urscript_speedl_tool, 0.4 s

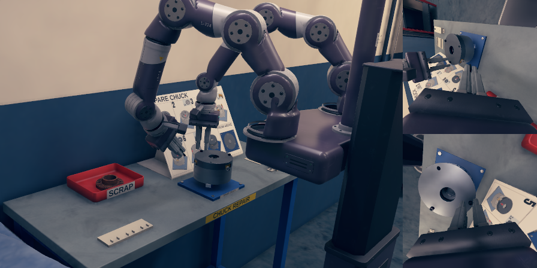R 38 483 1386, 0 100 0, -98 0 18, 18. L -36 444 1217, 47 71 53, -47 71 -53, 4. Base. Camera 616, 2 30 95, 100 -7 0

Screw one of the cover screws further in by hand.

speedl(in_tool([0.003, -0.036, -0.007, 0.01, 0.00, -1.63]), a=5) # right
rq_move(207) # right
speedl(in_tool([0.000, 0.000, 0.000, 0.00, 0.00, 0.00]), a=5) # left
rq_move(254) # left
set_base([0.000, 0.000, 0.000])
